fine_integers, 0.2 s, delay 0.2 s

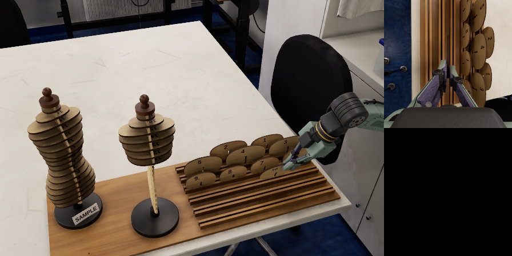R 406 419 139, 4 47 -88, 81 50 30, 4. Base. Camera -487 493 950, 76 18 -62, 23 -97 0
40606,41903,13929,-13282,-25554,-6657,408,0,0,0

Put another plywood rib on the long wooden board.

47655,37480,11828,-13674,-24552,-3194,0,3,0,-1
